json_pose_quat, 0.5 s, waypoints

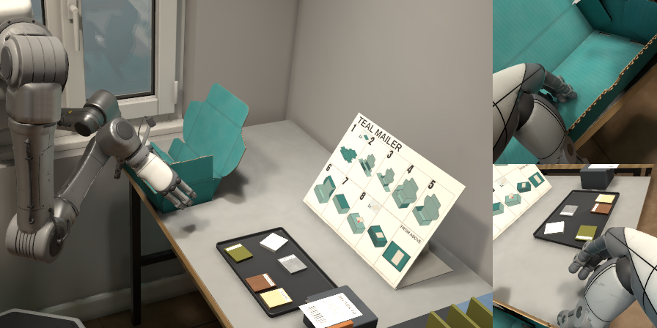R 452 -184 842, 66 14 -74, 2 -99 -17, 53, tips 13 17 134, 25 86 135, 6 86 135, -11 86 131. L 445 51 763, -10 -6 -99, -91 42 6, 99, tips 10 5 134, 25 -108 136, 7 -112 135, -11 -108 131. Base. Camera -361 -1423 1775, 55 67 -50, 80 -60 8
{"right": {"position": [0.452, -0.184, 0.842], "rotation": [0.084, -0.933, 0.020, -0.349], "gripper": 0.053, "thumb": [0.013, 0.017, 0.134], "index": [0.025, 0.086, 0.135], "middle": [0.006, 0.086, 0.135], "ring": [-0.011, 0.086, 0.131]}, "left": {"position": [0.445, 0.051, 0.763], "rotation": [0.058, 0.538, -0.841, -0.001], "gripper": 0.099, "thumb": [0.010, 0.005, 0.134], "index": [0.025, -0.108, 0.136], "middle": [0.007, -0.112, 0.135], "ring": [-0.011, -0.108, 0.131]}, "base": [0.000, 0.000, 0.000]}

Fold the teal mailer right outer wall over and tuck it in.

{"right": {"position": [0.506, -0.185, 0.821], "rotation": [0.192, -0.913, -0.213, -0.291], "gripper": 0.066, "thumb": [0.012, 0.007, 0.134], "index": [0.025, 0.092, 0.135], "middle": [0.006, 0.092, 0.135], "ring": [-0.012, 0.093, 0.131]}, "left": {"position": [0.439, 0.053, 0.748], "rotation": [0.082, 0.540, -0.837, -0.029], "gripper": 0.083, "thumb": [0.009, 0.005, 0.134], "middle": [0.005, -0.092, 0.138]}}
